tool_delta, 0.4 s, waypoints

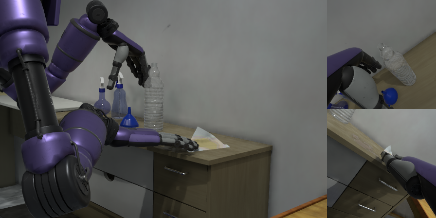R -32 458 1514, 34 92 18, 80 -38 46, 53, tips 97 182 130, 47 253 168, 8 269 178, -30 254 170, -70 215 149. L -145 171 1920, 0 100 0, -75 0 -66, 168, tips 26 18 216, 37 -182 218, 7 -183 219, -22 -184 213, -49 -181 180. Camera 1123, 0 14 99, 100 -2 0

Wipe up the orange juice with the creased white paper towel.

R520486506498501501499t500500500i500498502m500500501r500500500l500501501 L500500500500500500500
